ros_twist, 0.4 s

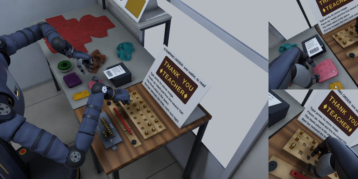R 602 -147 68, 9 1 -100, 99 13 9, 10, tips 15 29 124, 15 65 125, 7 43 71, -10 40 65, -22 39 59. L 483 92 143, 3 -24 -97, -99 -13 0, 11, tips 15 -28 124, 15 -65 125, 6 -44 74, -10 -40 66, -22 -39 59. Camera 346 -934 1061, 26 63 -73, 92 -38 0

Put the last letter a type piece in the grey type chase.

right_twist: {linear: {x: 0.183, y: 0.145, z: -0.005}, angular: {x: 0.02, y: -0.05, z: 0.02}}
right_gripper: {position: 0.010}
right_thumb: {thumb_x: 0.000, thumb_y: 0.000, thumb_z: 0.000}
right_index: {index_x: 0.000, index_y: 0.000, index_z: 0.000}
right_middle: {middle_x: 0.000, middle_y: 0.000, middle_z: 0.003}
right_ring: {ring_x: 0.000, ring_y: 0.000, ring_z: 0.000}
right_little: {little_x: 0.000, little_y: 0.000, little_z: 0.000}
left_twist: {linear: {x: 0.000, y: 0.000, z: 0.000}, angular: {x: 0.00, y: 0.00, z: 0.00}}
left_gripper: {position: 0.011}
left_thumb: {thumb_x: 0.000, thumb_y: 0.000, thumb_z: 0.000}
left_index: {index_x: 0.000, index_y: 0.000, index_z: 0.000}
left_middle: {middle_x: 0.000, middle_y: 0.000, middle_z: 0.000}
left_ring: {ring_x: 0.000, ring_y: 0.000, ring_z: 0.000}
left_little: {little_x: 0.000, little_y: 0.000, little_z: 0.000}
